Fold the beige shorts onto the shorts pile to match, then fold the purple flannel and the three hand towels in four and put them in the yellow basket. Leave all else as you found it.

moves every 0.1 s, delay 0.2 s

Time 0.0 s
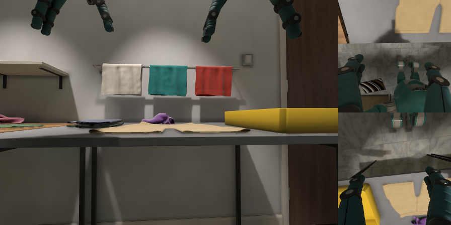C499 R532463315500600500400500501126t500425646i512574647m488574647e597440301 L445450331500600500600500499126t500575645i512426647m488426647e394427290 E500499

hold
R500498500 L500498500
R500495500e500495499 L500495499e500495499
R500490499e500489497 L500490499e500489498
R500485499e500485496 L500485499e501485497
R500482499e499482496 L500482499e502482497
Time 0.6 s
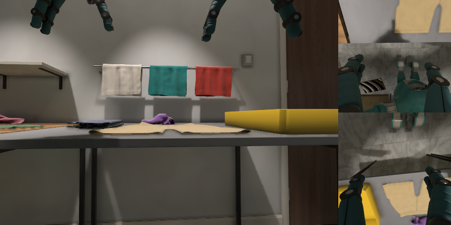C499 R532463315500600500400500501126t500425646i512574647m488574647e596440301 L445450331500600500600500499126t500575645i512426647m488426647e394428290 E500499

R500478500501500500500e498480496 L500478500e503480497
R500475500e497479497 L500475500501500500500e504479498
R500478500e498480497 L500478500e502480498
R500480500e499479496 L500480500e502480498
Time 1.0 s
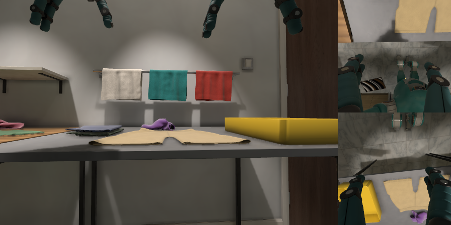C499 R532461315500600501400500501126t500425646i512574647m488574647e596439299 L445448331500600500600500499126t500575645i512426647m488426647e395427288 E500499

R500480500e499480496 L500480500e502480498
R500480500e499480497 L500479500e503479497
R500481500e499480497 L500480500e502480497
R500480500e499480497 L500480500e502480498
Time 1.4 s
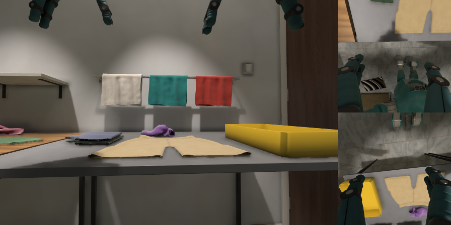C499 R532460314500600501400500501126t500425646i512574647m488574647e595438297 L445447330500600501600500499126t500575645i512426647m488426647e396425287 E500499

R500480500e499479497 L500481500e501480498
R500479499e500478496 L500479500e501479497
R500478499e499478496 L500477499e502478497
R500477500e499478496 L500477499e502478497
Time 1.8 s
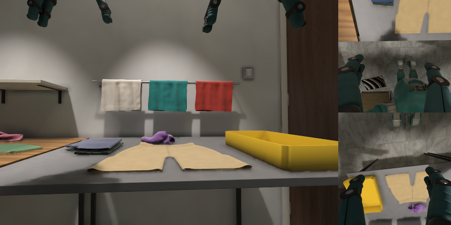C499 R532459313500600501400500501126t500425646i512574647m488574647e595439295 L445447329500600501600500499126t500575645i512426647m488426647e397426285 E500499

R500477500501500500500e499477496 L500478500e502478497
R500478500e499477495 L500477500501500500500e502477497
R500478499e499477495 L500477499e502478496
R500478499e498479495 L500478499e502478496
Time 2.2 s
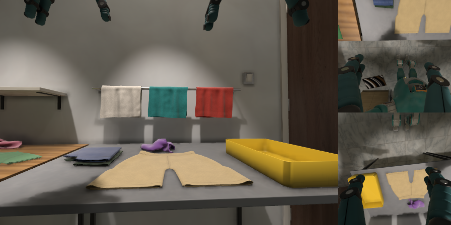C499 R532459312500600502400500501126t500425646i512574647m488574647e595439291 L445447328500600501600500499126t500575645i512426647m488426647e398426282 E500499

R500479499e498479495 L500479499e503479496
R500480500e498479494 L500480499e503480496
R500481500e498481494 L500481499e503481496
R500482499501500500500e498482494 L500482500e503482496
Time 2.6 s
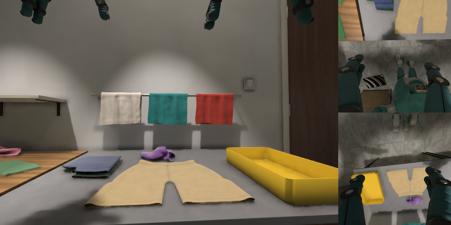C499 R532460310500600502400500501126t500425646i512574647m488574647e594438288 L445447326500600502600500499126t500575645i512426647m488426647e399426279 E500499

R500482499e498481493 L500482500e504481496
R500480500e497479491 L500480500e505480494
R500481501e496480490 L500482501e507481493
R500488501499500500500e496485491 L500489502e507485495
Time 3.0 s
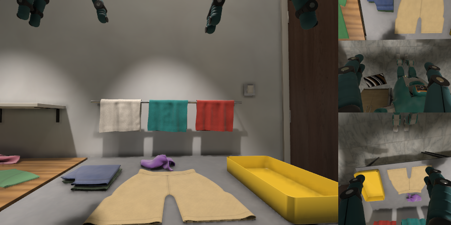C499 R532463308500600503400500501126t500425646i512574647m488574647e593442284 L445450324500600502600500499126t500575645i512426647m488426647e400430276 E500499

R500493502e496487489 L500493503499500500500e507486493
R500497503499500500500e497491491 L500497503e506490495
R500503503499500500500 L500503503499500500500
L500506503
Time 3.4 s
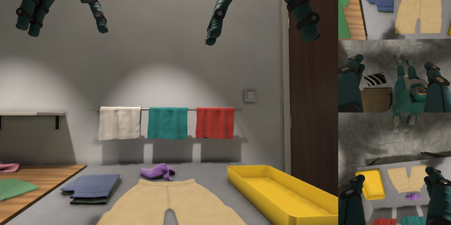C499 R532469308500600502400500501126t500425646i512574647m488574647e591446278 L445456324500600501600500499126t500575645i512426647m488426647e404433272 E500499

R500498501500500500500
hold
hold
E500504
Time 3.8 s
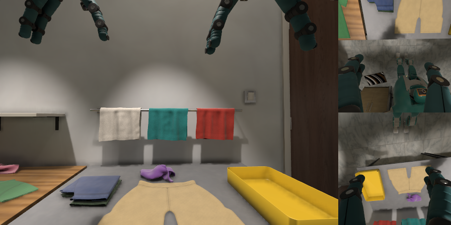C499 R532471309500600500400500501126t500425646i512574647m488574647e591446278 L445458325500600499600500499126t500575645i512426647m488426647e405434272 E500499

L500499500 E500524
E499555
E499585
E499600
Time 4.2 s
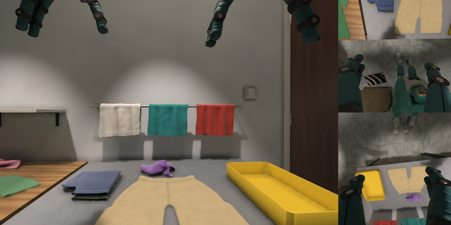C501 R532470309500600500400500501126t500425646i512574647m488574647e591446278 L445457325500600500600500499126t500575645i512426647m488426647e405433272 E500500

E499594
E499568
hold
hold
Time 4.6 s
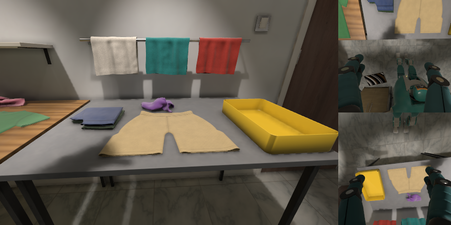C523 R532463308500600500400500500126t500425646i512574647m488574647e591438277 L445450324500600500600500499126t500575645i512426647m488426647e405426271 E500523

hold
hold
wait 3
B503500500
B511500501
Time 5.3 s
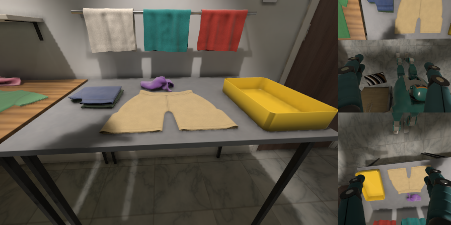C530 R532460308500600500400500500126t500425646i512574647m488574647e591436277 L444447324500600500600500500126t500575645i512426647m488426647e405423271 E500530

B523499503
B534499504
B543499505
B551499506
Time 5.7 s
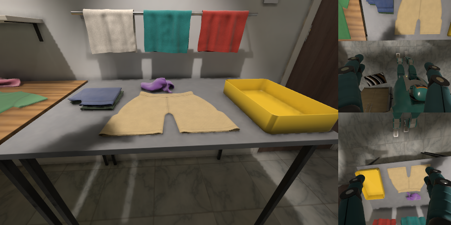C530 R532460308500600501400500500126t500425646i512574647m488574647e591436278 L444447324500600501600500500126t500575645i512426647m488426647e405423272 E500530

B558498506
B562498507
B564498507
B564499507
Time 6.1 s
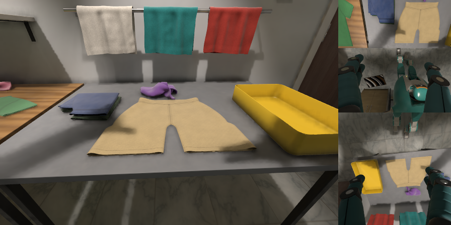C530 R532460308500600500400500500126t500425646i512574647m488574647e591436278 L444447324500600500600500500126t500575645i512426647m488426647e405423272 E500530

B562499507
B558499507
B552498506
B545498505
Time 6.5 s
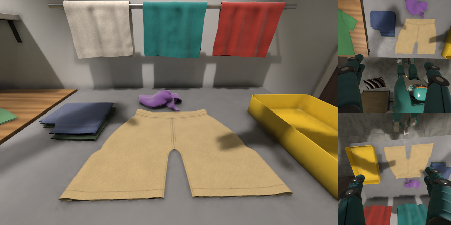C530 R532460308500600500400500500126t500425646i512574647m488574647e591436277 L444447324500600500600500500126t500575645i512426647m488426647e404423271 E500530

B537499504
B526500503
B515500502
hold
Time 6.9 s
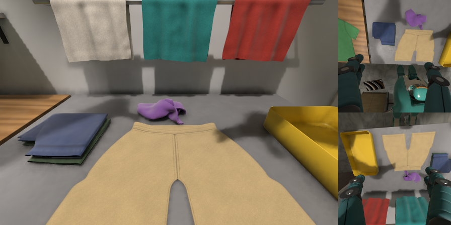C530 R532460308500600500400500500126t500425646i512574647m488574647e590436277 L445447324500600500600500500126t500575645i512426647m488426647e404423271 E500530

hold
hold
hold
hold
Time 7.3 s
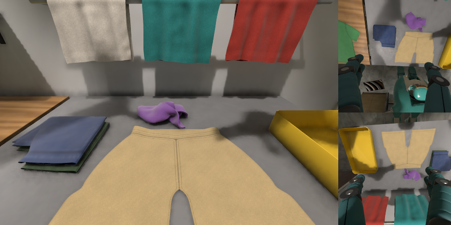C530 R532460308500600500400500500126t500425646i512574647m488574647e591436277 L444447324500600500600500500126t500575645i512426647m488426647e405423271 E500530

hold
hold
hold
hold
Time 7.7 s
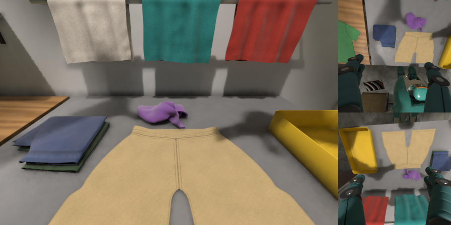C530 R532460308500600500400500500126t500425646i512574647m488574647e591436277 L444448324500600500600500500126t500575645i512426647m488426647e405423271 E500530

hold
E500504
E500523
E500550
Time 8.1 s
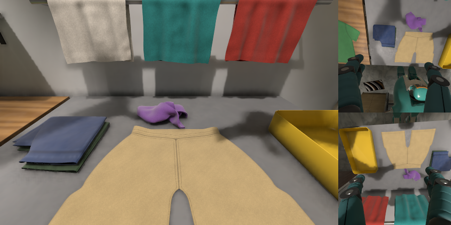C530 R532460308500600500400500500126t500425646i512574647m488574647e591436277 L444447324500600500600500500126t500575645i512426647m488426647e405423271 E500530

E500571
E500572
E500551
hold
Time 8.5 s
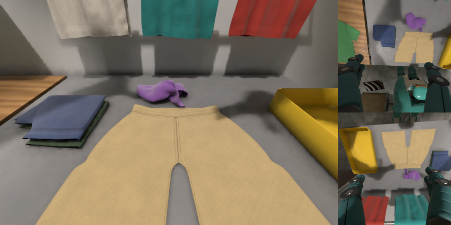C540 R532457309500600500400500500126t500425646i512574647m488574647e591433278 L445444325500600500600500500126t500575645i512426647m488426647e405420272 E500540

hold
hold
hold
hold
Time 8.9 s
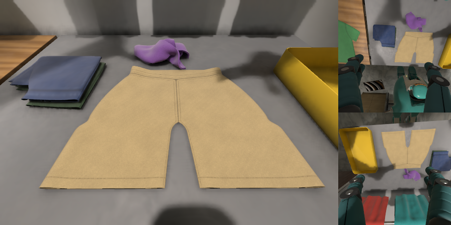C550 R532454310500600500400500500126t500425646i512574647m488574647e591430280 L445441326500600500600500499126t500575645i512426647m488426647e405417274 E500550

hold
R500502501t500501500 L501507498t500499500i500501500m500501500e496499497
R500505503t500503500i500498500m500498500e502497498 L502516495t500498500e491498493
R500509506t500508503i500494502m500494502e503495496 L503525492t500491503i500507502m500507502e486498490
R501512507t500503500i500497500m500497500e503496496 L504532489t500497500i500503500m500503500e484502491
